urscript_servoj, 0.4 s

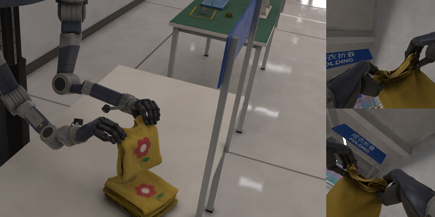R joints -46 26 58 74 -76 41 60, 652 -56 260, 87 41 -28, 25 12 96, 4, tips 16 40 123, 22 59 126, 4 59 126, -12 52 122, -28 54 109. L joints -41 25 55 75 -77 41 64, 652 70 260, 86 -42 -29, -26 13 -96, 4, tips 17 -42 123, 21 -61 126, 5 -60 125, -13 -55 122, -28 -56 109. Torso joints 654. Base. Camera 1438 -899 1051, -52 69 -50, 76 64 11
servoj([-0.7948, 0.4502, 1.0184, 1.2895, -1.3254, 0.7132, 1.0464]) # right
rq_move(244) # right
set_thumb([0.016, 0.040, 0.123]) # right
set_index([0.022, 0.059, 0.126]) # right
set_middle([0.004, 0.059, 0.126]) # right
set_ring([-0.012, 0.052, 0.122]) # right
set_little([-0.028, 0.054, 0.109]) # right
servoj([-0.7192, 0.4278, 0.9515, 1.3023, -1.3518, 0.7219, 1.1199]) # left
rq_move(245) # left
set_thumb([0.017, -0.042, 0.123]) # left
set_index([0.021, -0.061, 0.126]) # left
set_middle([0.005, -0.060, 0.125]) # left
set_ring([-0.013, -0.055, 0.122]) # left
set_little([-0.028, -0.056, 0.109]) # left
set_torso([0.654])
set_base([0.000, 0.000, 0.0000])

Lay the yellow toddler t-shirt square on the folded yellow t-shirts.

servoj([-0.6822, 0.5652, 0.9966, 1.1349, -1.3855, 0.7642, 1.0044]) # right
rq_move(255) # right
set_thumb([0.018, 0.067, 0.110]) # right
set_index([0.020, 0.040, 0.118]) # right
set_middle([0.004, 0.049, 0.121]) # right
set_ring([-0.012, 0.052, 0.121]) # right
servoj([-0.6118, 0.5442, 0.9369, 1.1531, -1.4272, 0.7766, 1.0891]) # left
rq_move(255) # left
set_thumb([0.019, -0.066, 0.111]) # left
set_index([0.020, -0.042, 0.118]) # left
set_middle([0.005, -0.053, 0.121]) # left
set_ring([-0.013, -0.054, 0.121]) # left
set_base([0.000, 0.000, -0.0001])
